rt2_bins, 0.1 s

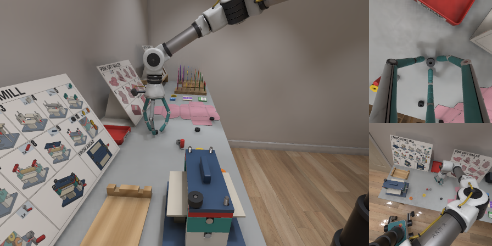R 473 -605 20, 0 0 -100, -42 -91 0, 38, tips 0 -25 199, 22 13 200, -22 12 199. Base. Camera 633 127 364, -35 -86 -38, -93 35 5

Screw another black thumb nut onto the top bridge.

0 128 128 128 128 128 128 200 128 128 128 128 128 128 128 128 128 128 128 128
